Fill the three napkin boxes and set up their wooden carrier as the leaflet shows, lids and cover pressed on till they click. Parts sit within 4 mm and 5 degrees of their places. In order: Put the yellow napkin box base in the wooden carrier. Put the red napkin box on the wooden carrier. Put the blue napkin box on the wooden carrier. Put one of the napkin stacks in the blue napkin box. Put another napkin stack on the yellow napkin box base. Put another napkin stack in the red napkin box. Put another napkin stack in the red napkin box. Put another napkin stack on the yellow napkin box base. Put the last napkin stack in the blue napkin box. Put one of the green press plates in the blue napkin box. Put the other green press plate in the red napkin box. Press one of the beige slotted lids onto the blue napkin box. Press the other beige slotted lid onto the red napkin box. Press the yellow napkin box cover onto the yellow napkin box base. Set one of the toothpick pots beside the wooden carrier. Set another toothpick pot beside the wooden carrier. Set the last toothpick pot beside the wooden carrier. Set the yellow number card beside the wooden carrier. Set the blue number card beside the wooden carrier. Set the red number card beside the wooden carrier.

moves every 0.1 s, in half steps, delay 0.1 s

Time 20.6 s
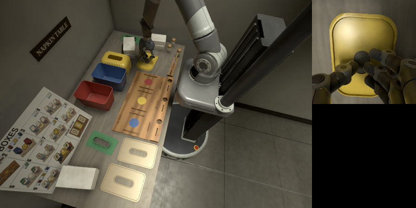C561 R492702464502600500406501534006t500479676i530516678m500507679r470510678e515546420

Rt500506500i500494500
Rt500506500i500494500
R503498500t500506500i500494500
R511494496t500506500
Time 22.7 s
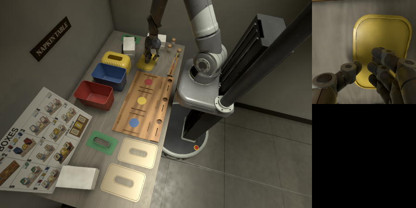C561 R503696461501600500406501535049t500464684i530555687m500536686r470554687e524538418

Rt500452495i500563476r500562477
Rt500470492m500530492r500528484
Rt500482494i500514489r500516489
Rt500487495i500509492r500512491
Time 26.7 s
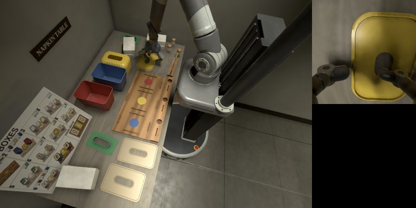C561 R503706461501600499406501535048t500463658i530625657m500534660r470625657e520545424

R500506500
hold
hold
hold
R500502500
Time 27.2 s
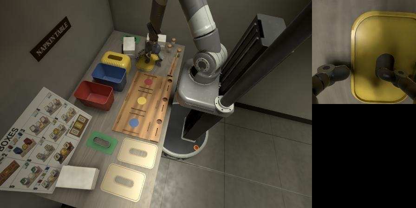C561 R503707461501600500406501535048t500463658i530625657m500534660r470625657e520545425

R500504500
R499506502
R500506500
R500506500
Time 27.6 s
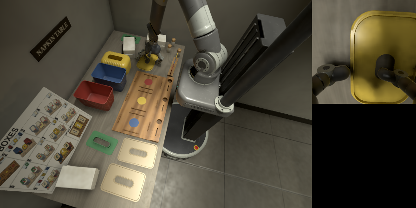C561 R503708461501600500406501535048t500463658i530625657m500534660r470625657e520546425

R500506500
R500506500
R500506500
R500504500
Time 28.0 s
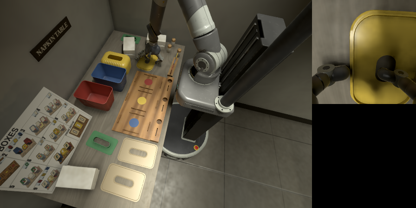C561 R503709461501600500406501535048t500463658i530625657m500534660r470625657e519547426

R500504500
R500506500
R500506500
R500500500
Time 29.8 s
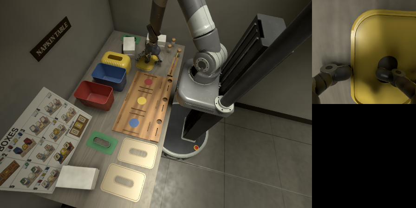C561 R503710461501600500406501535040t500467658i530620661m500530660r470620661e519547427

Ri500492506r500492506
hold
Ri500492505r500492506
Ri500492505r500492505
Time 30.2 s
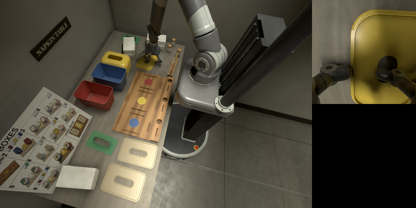C561 R503710461500600500406500535040t500467658i530616664m500530660r470616664e520547427

hold
Rt500505498i500492505r500492505
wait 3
R501502498
R501498498
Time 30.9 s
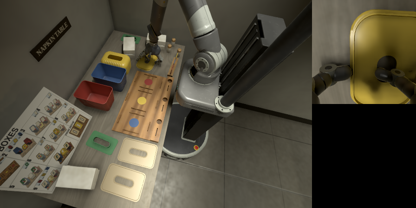C561 R503709461500600500406500535040t500466658i530613665m500529660r470614665e521547427

R501496498
R501496498i500492505m500495498r500492505
R500494500i500492505r500492505
R500492500i500492505r500492505
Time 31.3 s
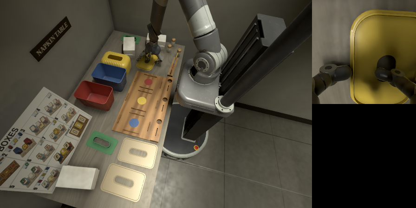C561 R503708461500600500406500535037t500467658i530610668m500527659r470610668e521546426

R500488500t500506498i500492505m500496498r500492505
R500486500i500492505m500498499r500492505
R500504500500500500500i500492505r500492505
Rt500505499i500492505m500498500r500492505
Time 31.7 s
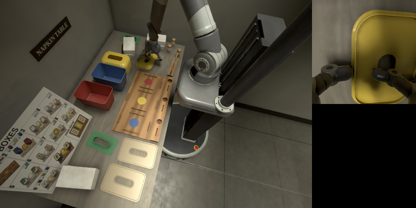C561 R503706461500600500406500535031t500469658i530606670m500523658r470606671e521545425

Rt500505499i500492505r500492504
Rt500505499i500492505m500498500r500493504
Rt500506498i500493504m500498500
Ri500494503r500493504
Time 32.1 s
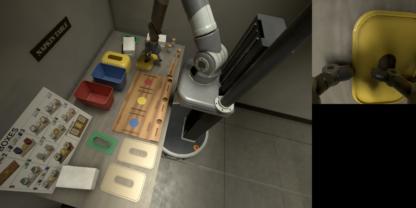C561 R503706461498600501406498535028t500470658i530605671m500521658r470606671e523544426

Ri500495503r500493504
Ri500494503r500494503
hold
Rr500493504
Ri500492504r500492504
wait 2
Ri500492504r500492505
Rr500492504
Ri500491504
Rr500493504
Rr500491504
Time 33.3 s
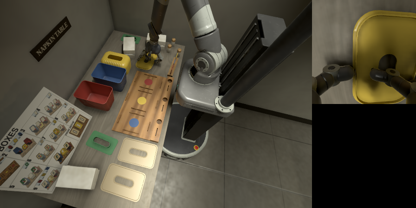C561 R503706461498600501406498535026t500471658i530604671m500520658r470604671e523544426

Ri500493504
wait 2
R501508498i500494503r500495503
R501510498t500503499i500501499m500502501r500501500
R501512498t500500499i500506497m500506502r500508496
R501512498t500497500i500512492m500508502r500513492
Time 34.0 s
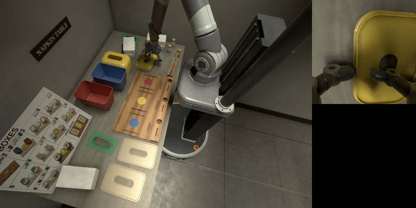C561 R503707461498600501406498535026t500473658i530608669m500522659r470608669e523545426

R501512498i500512491r500510493
R500510500i500509494m500504501r500509493
R500508500t500493500i500509493m500507500r500509493
R500506500i500508493r500510491
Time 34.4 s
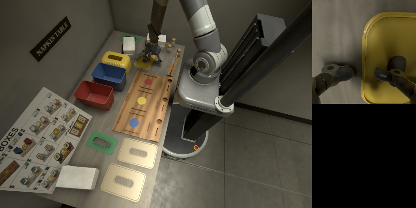C561 R503709461500600500406500535038t500468658i530623659m500530660r470622659e521546427

R500504500i500503497m500505500r500508492
Ri500503497r500501499
Ri500503497r500499501
hold
Rr500499501
Ri500506494
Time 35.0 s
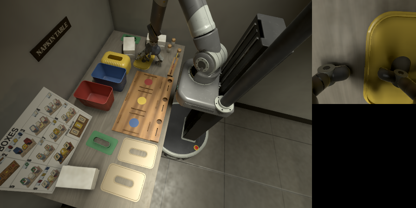C561 R503709460500600500406500535047t500464658i530624658m500534660r470625656e520547427

R500498500
R500484500i500504496
R500466500i500500499
R500444500i500499501
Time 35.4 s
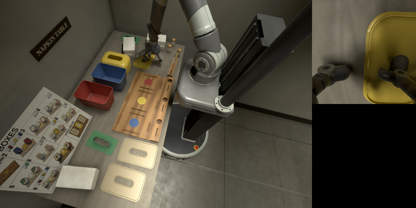C561 R503705460500600500406500535048t500464658i530626656m500534660r470625657e521544424

R502428501500500497500
R500418500500504497500
R500418500498512499500i500501499
R499446502498522499500
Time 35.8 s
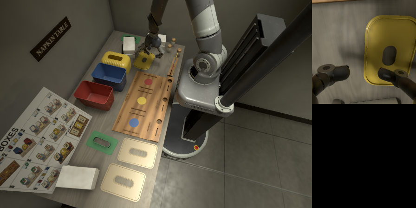C561 R503688461501600500408501539048t500464658i530624657m500534660r470625657e527534412

R497480503498530499500
R496496502498534499500
R497498500498536499500
R498496499500536500500i500502498
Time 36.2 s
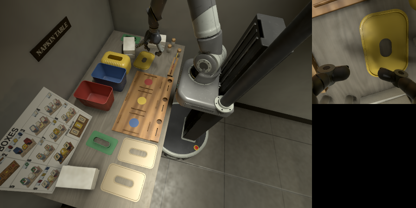C561 R502685461501600499421502561048t500464658i530623658m500534660r470625657e526533409

R497498500500534500500
R499498502500534500500
R499498502500534500500
R497498500500534500500
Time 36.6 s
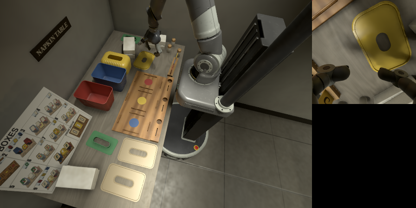C561 R502684462501600499440502580048t500464658i530623659m500534660r470625657e524533407

R497498500500534500500
R497498500500534500500
R499496502500534500500
R497496500500534500500
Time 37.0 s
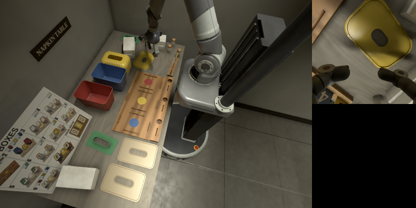C561 R502684462500600498464502593048t500464658i530623659m500534660r470625657e521534405

R499498502500534500500
R499498502500534500500
R499496502500534500500
R497496500500534500500
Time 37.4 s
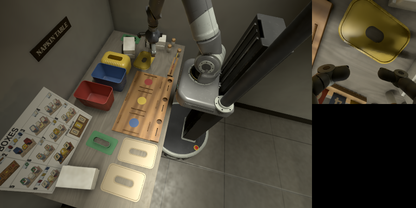C561 R502683463500600498490502600048t500464658i530623659m500534660r470625657e519535403

R497498500500534500500
R497498500500534500500e481508486
R499496502500534500500
R497496500500534500500
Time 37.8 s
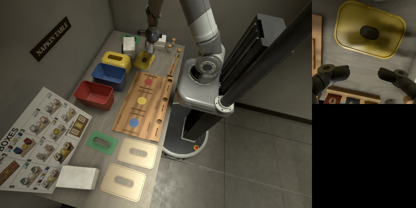C561 R502682463499600498517502598048t500464658i530623659m500534660r470625657e516536400

R497498500500532500500
R499498502500532500500
R499498502500530500500
R499500502500516500500
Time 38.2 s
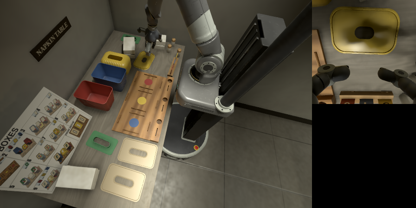C561 R501682463499600498541502591048t500464658i530623659m500534660r470625657e513537398

R500500500
R500500500500500500500
hold
R500500500500502500500
R500500500500508500500
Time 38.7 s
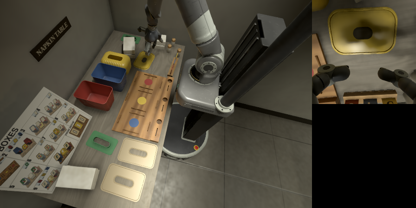C561 R501682463499600498543502590048t500464658i530623659m500534660r470625657e513537398

R500500500500518500500
R498502499500526500500
R497502500500532500500
R496502502498534499500
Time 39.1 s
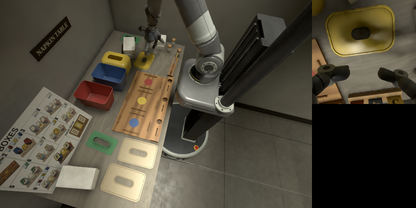C561 R501682463499600498557502582048t500464658i530623659m500534660r470625657e511538397

R497502500500534500500
R497504500500534500500
R499502502500534500500
R499502502501534498500
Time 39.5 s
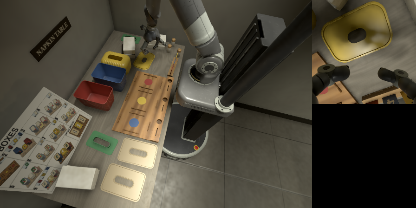C561 R501683463498600498577502564048t500464658i530623659m500534660r470625657e507541395

R497502500501534498500
R497502500500534500500
R499504502500534500500
R499504502500534500500
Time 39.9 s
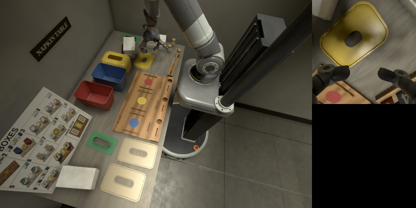C561 R501683463499600499591502541048t500464658i530623659m500534660r470625657e503543392

R497502500500534500500
R497500500500534500500
R497500500500534500500
R497502500500532500500
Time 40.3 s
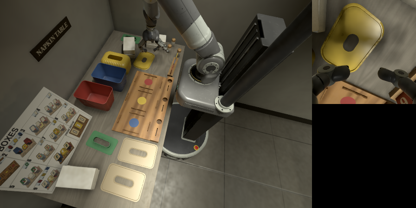C561 R501684463498600499599502515048t500464658i530623659m500534660r470625657e500546390

R496502502500532500500
R497504500500534500500
R499510502500534500500
R497536500500532500500
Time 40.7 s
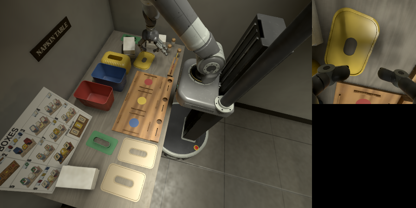C561 R500684463498600500600502492048t500464658i530623659m500534660r470625657e497549389

R497564500500528500500
R499576502500522500500
R502572501502516501500
R503552500502510501500
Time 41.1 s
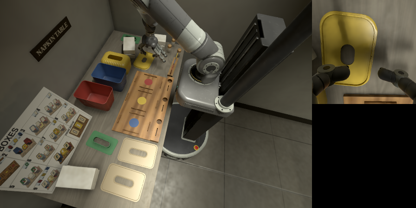C561 R500696463499600499595501470048t500464658i530623659m500534660r470625657e490558392

R503530500502506501500
R500512500
hold
hold
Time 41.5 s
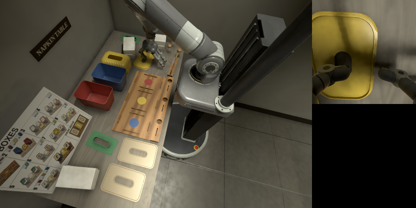C561 R500704463498600500594502465048t500464658i530623659m500534660r470625657e488563395

R500500500
R500504500
R500506500
R500508500500500497500
R497508500
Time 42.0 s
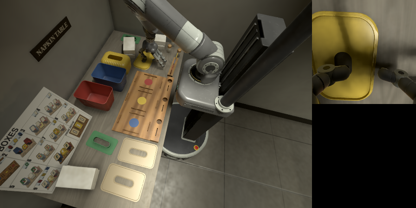C561 R500705463498600500594502465048t500464658i530623659m500534660r470625657e487564395

R497508500
R500508500
R500508500
R498508499
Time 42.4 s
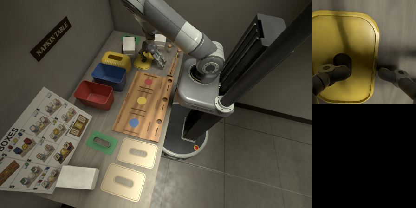C561 R500707463499600500594501465048t500464658i530623659m500534660r470625657e486566395

R500508500
R502508501
R500508500
R500506500
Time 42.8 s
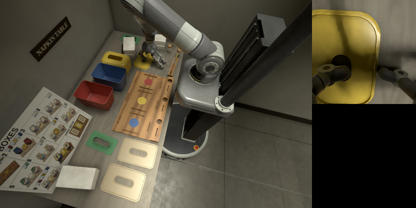C561 R500709463499600500594501465048t500464658i530623659m500534660r470625657e485567396

R500506500
R500508500
R500500500
Rm500500501
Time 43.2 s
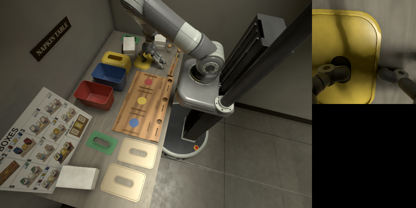C561 R500710463499600500594501465048t500464657i530623659m500535659r470625657e485568396

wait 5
R500502500
hold
Rt500503500i500502498m500496501
Rt500504500
Rm500495500
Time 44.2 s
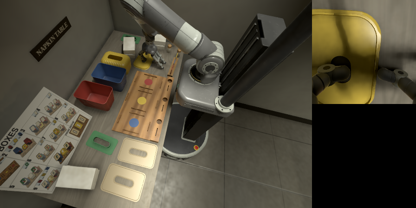C561 R500710463499600500594501465044t500465658i530622659m500532660r470625657e485568396

Rt500506500m500495500
Rt500503500i500502498m500498500
Rt500504499i500499500m500496499r500496503
Ri500497503m500495498r500493506
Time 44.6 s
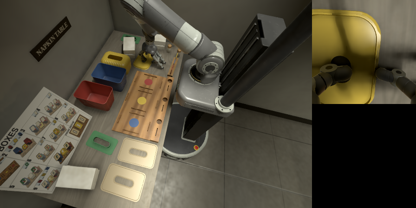C561 R500710463499600500594501465040t500467658i530620661m500531660r470623658e485568396

Ri500496503r500493506
Ri500497503r500492506
Rt500505498i500495504m500494498r500492506
Ri500493505m500493498r500492506
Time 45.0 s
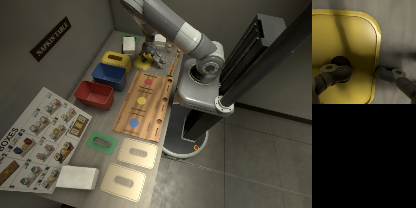C561 R500710463500600500594500465040t500467658i530618663m500531660r470617663e485568396

Ri500492506r500492506
hold
R497504500i500494504r500492505
Ri500494504r500492505
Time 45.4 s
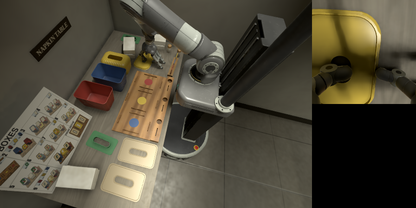C561 R500710463501600500594499465040t500468658i530614666m500531660r470614666e485568395

R497502500
R496500502r500492505
R494498500r500492505
R496496499r500492505
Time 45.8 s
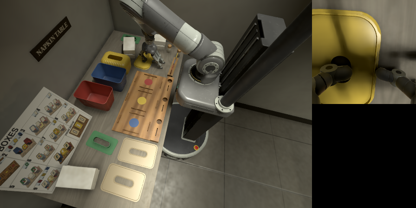C561 R500709463502600500594498465040t500468658i530609669m500531660r470609669e485568395

R497496500r500492505
R497492500r500492505
R497488500
R497486500
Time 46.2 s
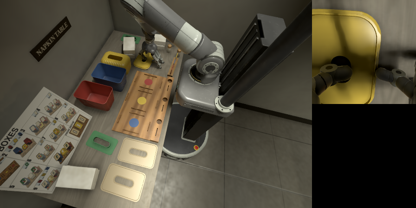C561 R500707463500600500594500465040t500468658i530605672m500531660r470602674e486566395

R499484502
R502484501
R500484500
R500484500
